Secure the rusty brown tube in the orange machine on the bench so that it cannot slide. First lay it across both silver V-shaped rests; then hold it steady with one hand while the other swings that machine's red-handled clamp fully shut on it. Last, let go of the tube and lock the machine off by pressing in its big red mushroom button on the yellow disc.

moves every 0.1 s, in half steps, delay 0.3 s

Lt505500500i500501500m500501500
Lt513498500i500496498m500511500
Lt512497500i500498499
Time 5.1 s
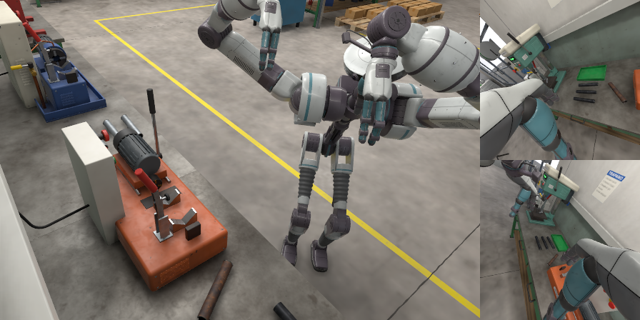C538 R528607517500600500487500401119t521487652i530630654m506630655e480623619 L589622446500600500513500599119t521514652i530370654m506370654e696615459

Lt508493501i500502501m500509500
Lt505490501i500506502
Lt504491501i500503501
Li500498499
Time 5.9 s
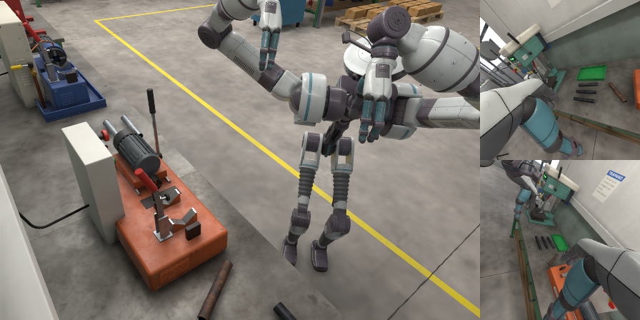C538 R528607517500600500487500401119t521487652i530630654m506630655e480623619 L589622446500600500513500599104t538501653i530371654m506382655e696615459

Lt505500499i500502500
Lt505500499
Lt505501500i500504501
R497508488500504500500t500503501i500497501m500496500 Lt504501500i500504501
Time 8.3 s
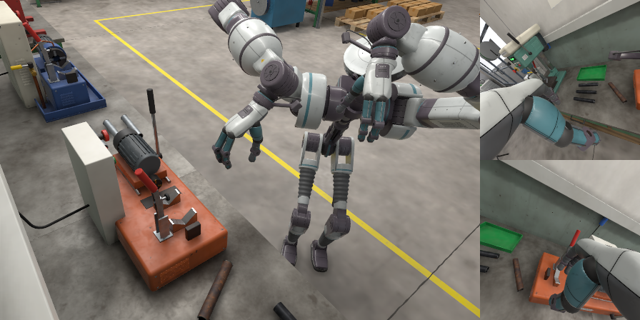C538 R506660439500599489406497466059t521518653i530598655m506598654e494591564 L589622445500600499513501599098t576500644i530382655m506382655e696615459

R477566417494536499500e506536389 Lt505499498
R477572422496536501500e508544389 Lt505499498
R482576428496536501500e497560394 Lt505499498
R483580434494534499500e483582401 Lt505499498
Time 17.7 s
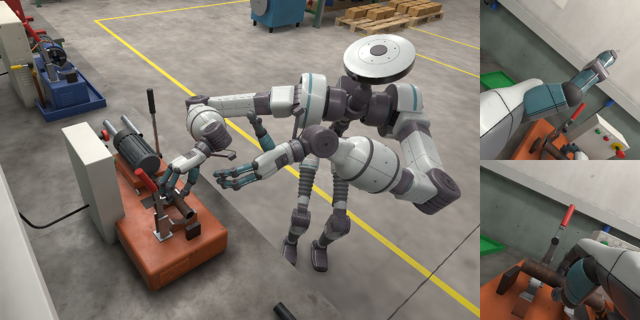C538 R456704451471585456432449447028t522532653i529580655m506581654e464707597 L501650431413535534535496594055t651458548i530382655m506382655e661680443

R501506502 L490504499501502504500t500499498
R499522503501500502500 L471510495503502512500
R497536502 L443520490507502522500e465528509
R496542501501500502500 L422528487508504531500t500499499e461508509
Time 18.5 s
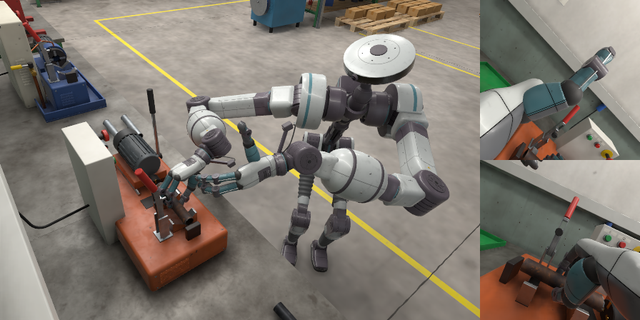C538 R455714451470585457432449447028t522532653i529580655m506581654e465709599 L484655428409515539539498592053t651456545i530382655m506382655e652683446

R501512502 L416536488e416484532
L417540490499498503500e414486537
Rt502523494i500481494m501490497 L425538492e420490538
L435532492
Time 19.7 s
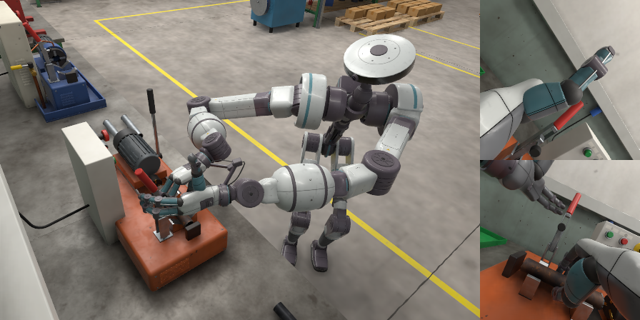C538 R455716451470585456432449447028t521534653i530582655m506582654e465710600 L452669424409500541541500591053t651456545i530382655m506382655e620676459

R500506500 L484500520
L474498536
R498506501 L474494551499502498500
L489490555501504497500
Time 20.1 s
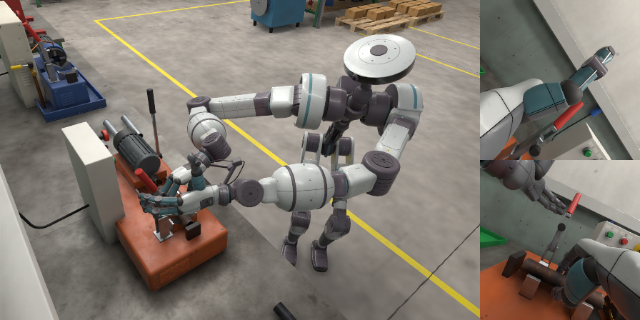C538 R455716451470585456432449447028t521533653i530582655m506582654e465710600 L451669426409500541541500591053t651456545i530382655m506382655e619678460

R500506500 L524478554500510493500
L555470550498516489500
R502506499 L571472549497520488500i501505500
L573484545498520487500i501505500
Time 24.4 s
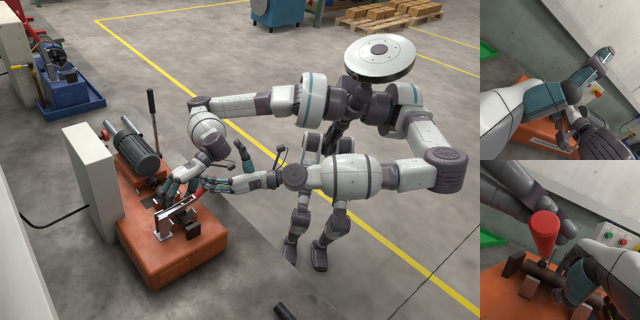C538 R455715451470585456433448447033t521530653i530584655m506584655e465710600 L493691467429528565566495575058t651456545i538381655m525374652e661660445

Rt500501500 Li497498499m495509500
Lm494510500
R499500498502500499500 L501514502
Ri500499500 Lm494512501
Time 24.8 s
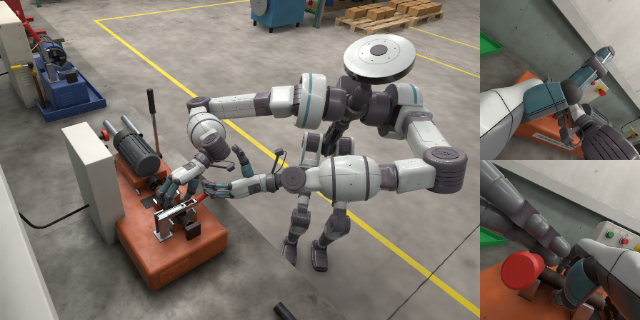C538 R455716450470585456433449447040t521528653i530588654m506588655e465710600 L493695467429527565565489575052t651456545i533384655m518382654e660657445

Lm494512501
Lm494512500
R500502500t500502500m500498500
R500504500t500505500i500497500m500495500 Lm493513500
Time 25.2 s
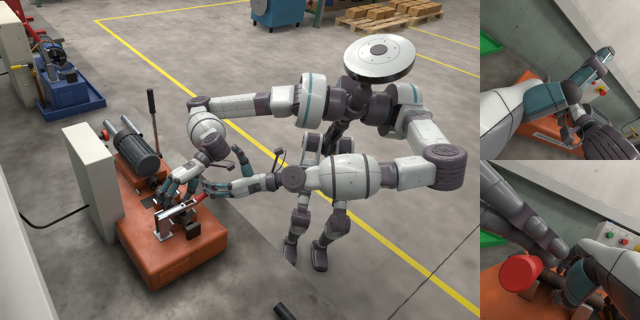C538 R455715451470585457432449447040t521528653i530588654m506588655e465710599 L493694467430527565565489575052t651456545i533384655m518381654e660656445

R501506502t500508500i500493500m500492500
Rt500510500i500490500m500495500
Rt500498500i500499500m500499500
Rt500508498i500496499m500496499
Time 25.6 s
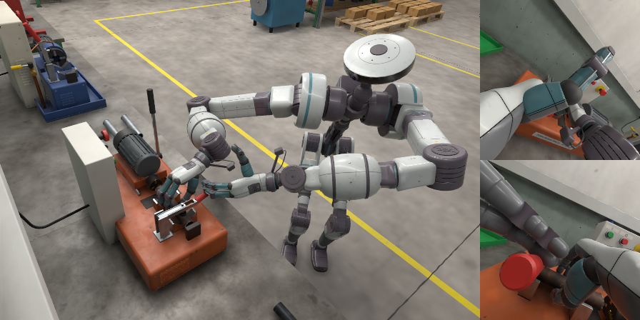C538 R455716451470585457432449447032t521532653i530584654m506584655e465710600 L493694467430528565565489575052t651456545i532384655m517382654e660656445

Rt501518495i500490497m500493497 L501514502
Rt502526492i500485495m500490496 L499500498
L495482496
Rt502525492i499484495m500489496 L491464494m495512500
L491450489
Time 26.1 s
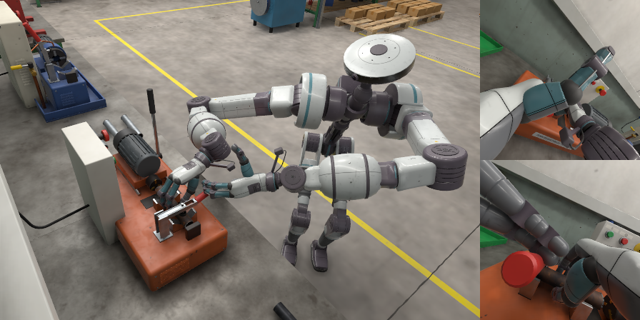C538 R455716451470585457432449447029t521534653i530583654m506583655e465710600 L493694467430528565565489575052t651456545i532385655m516382654e659655446

R498502501 L501448476
R496502505 L516458463
L541460456
L561460458
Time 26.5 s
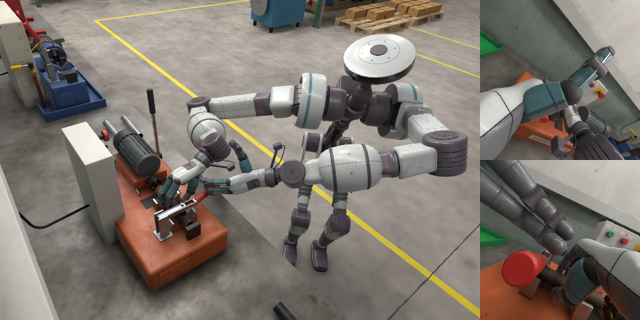C538 R455716451470585457432449447028t521534653i529582654m505583654e465710600 L492686465430527566565485575047t651456545i530383655m510395654e656638451

L574460463
L574460468
L564466474
L549474480
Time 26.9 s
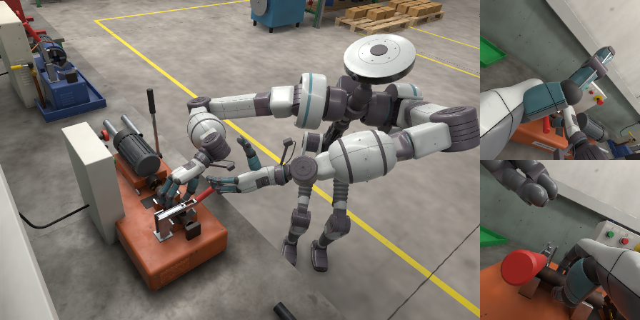C538 R455716451470585457433449446028t522534653i529583654m505583654e466711600 L502677455429527566564485575046t651456545i530383655m510395654e665623455

L527486490
R496500505 L509494496
hold
hold
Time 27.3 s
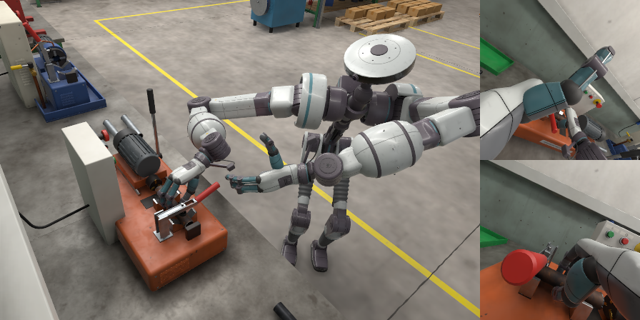C538 R455716451470585457433449446028t522534653i529583654m505583655e466711600 L514670450429527565564485575047t651456545i530383655m510395654e673615459

hold
hold
hold
L498498504
hold
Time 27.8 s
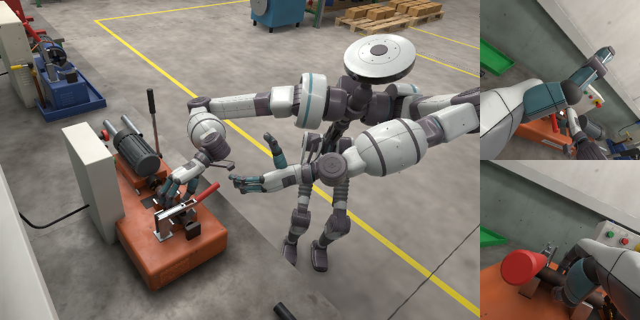C538 R455716451470585457433449446028t522534653i529583654m505583654e466711600 L515670450430527566564484575047t651456545i530383655m510395654e673614459

L498498504
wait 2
R498502501t501516496i500489498m501493498
R500502500t500504499i500497499m500498499
Rt500499500i500501500m500501500
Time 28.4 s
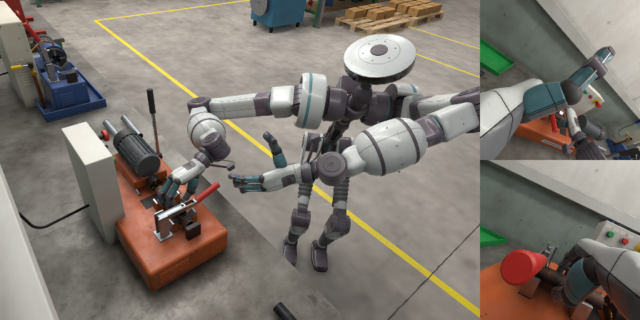C538 R455716451470585457433449446028t522534653i529583654m505583654e466711600 L515670450430527566564484575047t651456545i530383655m510395654e673614459

R500498500
R503486505t500499500
R509468513i500501500m500501500
R515444526t500497500i500504500m500504500
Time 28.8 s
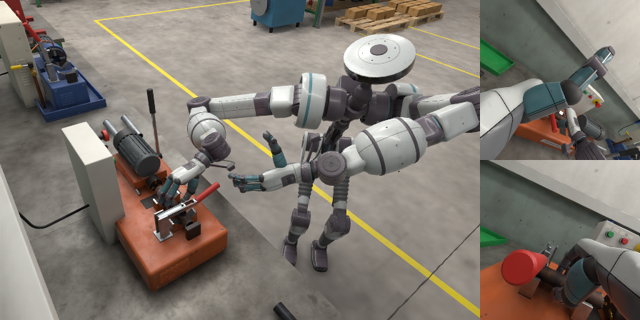C538 R455716451470585457432449447032t522532653i530584654m506584655e466710600 L515670451430527566564484575047t651456545i530383655m510395654e673614459

R514428536t500493500i500508500m500508500
R504422546497502507500t500490500i500510500m500510500e507514514
R489422555494504513500t500491500i500508500m500508500e513522523 Le504508495
R476426566494504516500
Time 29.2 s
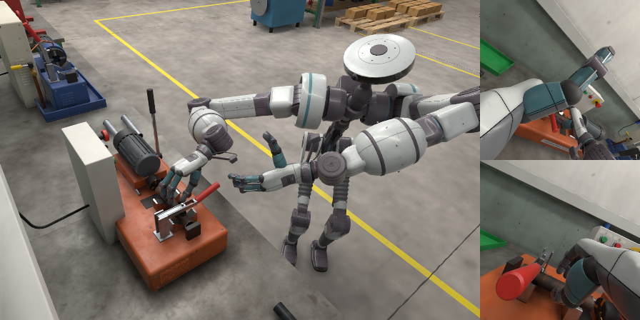C538 R458705456470585457432449447039t521529653i530589654m506588655e466712601 L515670451430527566564484575047t651456545i530383655m510395654e673614459

R469426569492506517500i500501500
R456436572493506519500
R445448572492506520500
R432464571492506520500e541550547
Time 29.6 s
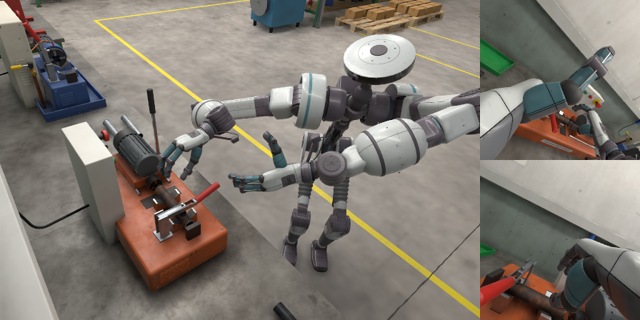C538 R453689469460579453437439452055t521520653i530596654m506596655e470720607 L515670450430527566564484575047t651456545i530383655m510395654e673615459

R424476570492506520500
R416488565492506520500
R412496563492506520500
R408500556492506517500e540538536
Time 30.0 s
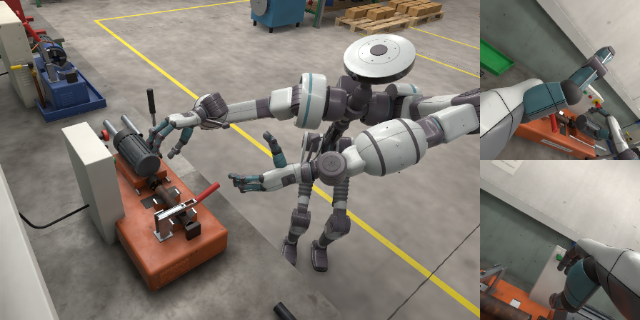C538 R439679485448570451445428457056t521520653i530596654m506596655e479730616 L515670451430527566564484575047t651456545i530383655m510395654e673615459

R408502546492506517500e532526527
R415502520494504513500e512512507
R428502492496502508500e494502487
R443502475498502504500e483490478
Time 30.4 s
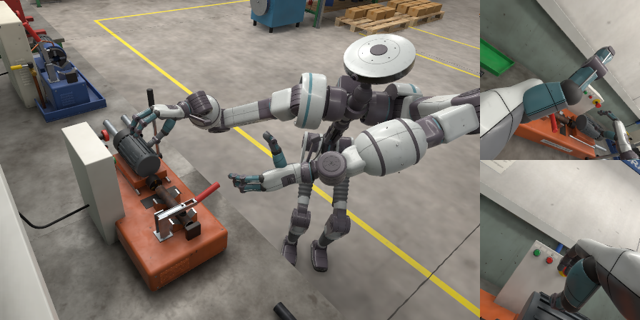C538 R420678497437560450453420464056t521520653i530596654m506596655e487738623 L515670451430527566564484575047t651456545i530383655m510395654e673615459

R458500473e480486477
R470500477e483488482
R478500481
R482498483
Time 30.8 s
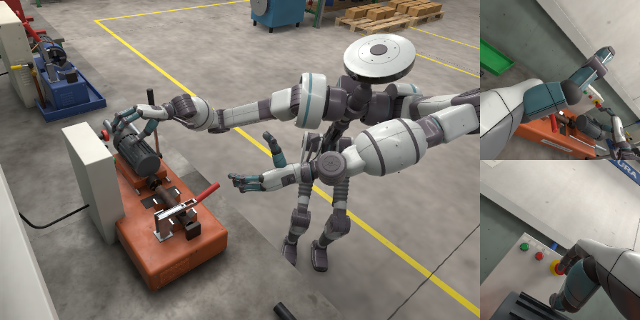C538 R407678494435557450455418465056t521520653i530596654m506596655e484736620 L514670451430527566564484575047t651456545i530383655m510395654e673615459

R483502485
R486502490i500502501
R496500498
R510498508
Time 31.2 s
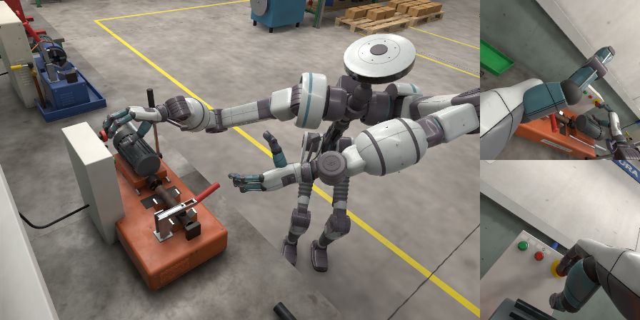C538 R402678490435556450455417466055t521520653i529595654m506596655e482735617 L515670451430527566564484575047t651456545i530383655m510395654e673615459

R525494520
R544488534
R555482543
R560480547i500500499
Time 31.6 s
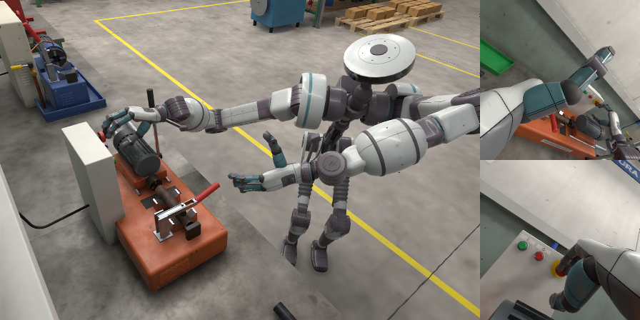C538 R404677492434556449456417466056t521520653i530596655m506596655e483736618 L514670450430527566564484575047t651456545i530383655m510395654e673615459

R559482545e524510532
R550486539e519506528
R539488530e514504522
R523494516
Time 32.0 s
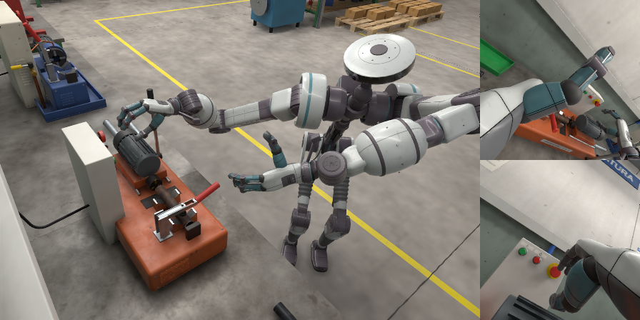C538 R417673501434556449456417466056t521520653i530596654m506596655e488739624 L515670451430527566564484575047t651456545i530383655m510395654e673615459

hold
hold
hold
hold
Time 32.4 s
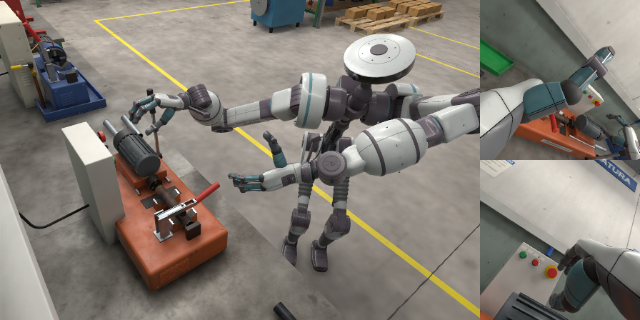C538 R422672505434556449456417466056t521520653i530596654m506596655e490740627 L515670451430527566564484575047t651456545i530383655m510395654e673615459

R501498502
hold
R500500500
hold
hold
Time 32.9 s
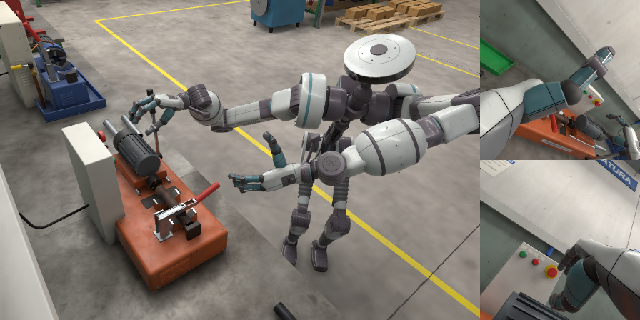C538 R422672505435556450456417466056t521520653i530596654m506596655e490739627 L515670451430527566564484575047t651456545i530383655m510395654e673615459

hold
hold
hold
hold
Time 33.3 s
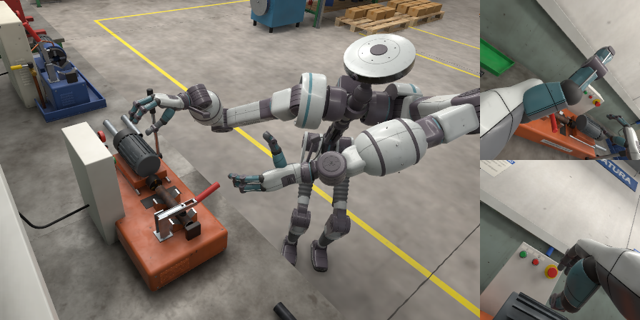C538 R422672505435556450456417466056t521520653i530596654m506596655e490739627 L515670451430527566564484575047t651456545i530383655m510395654e673615459

hold
hold
hold
hold
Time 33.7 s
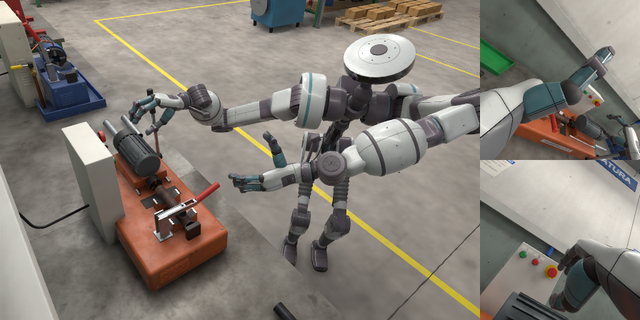C538 R422672505435556450456417466056t521520653i530596654m506596655e490739627 L515670451430527566564484575047t651456545i530383655m510395654e673615459

done
